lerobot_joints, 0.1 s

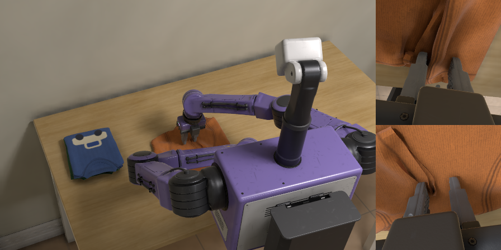R joints 76 -10 77 39 -74 -80 -108, 595 65 27, 14 1 -99, -6 100 0, 30. L joints 58 18 86 112 -89 -108 133, 305 -28 22, 0 0 -100, 6 -100 0, 30. Torso joints 789. Base. Camera -710 537 1466, 67 -24 -70, -31 -95 3
{"right_j1.pos": 76.4, "right_j2.pos": -10.5, "right_j3.pos": 76.6, "right_j4.pos": 38.5, "right_j5.pos": -73.7, "right_j6.pos": -79.6, "right_j7.pos": -108.0, "right_grip.pos": 32, "left_j1.pos": 58.5, "left_j2.pos": 17.9, "left_j3.pos": 85.8, "left_j4.pos": 111.8, "left_j5.pos": -88.7, "left_j6.pos": -107.6, "left_j7.pos": 133.1, "left_grip.pos": 32, "t1.pos": 788.9, "forward.pos": 0.0, "left.pos": 0.0, "turn_left.pos": 0.0}

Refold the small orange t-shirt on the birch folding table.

{"right_j1.pos": 76.1, "right_j2.pos": -12.9, "right_j3.pos": 76.7, "right_j4.pos": 35.4, "right_j5.pos": -73.3, "right_j6.pos": -79.8, "right_j7.pos": -108.7, "right_grip.pos": 32, "left_j1.pos": 58.1, "left_j2.pos": 19.8, "left_j3.pos": 86.1, "left_j4.pos": 113.4, "left_j5.pos": -88.9, "left_j6.pos": -107.9, "left_j7.pos": 132.9, "left_grip.pos": 32, "t1.pos": 789.0, "forward.pos": 0.0, "left.pos": 0.0, "turn_left.pos": 0.0}
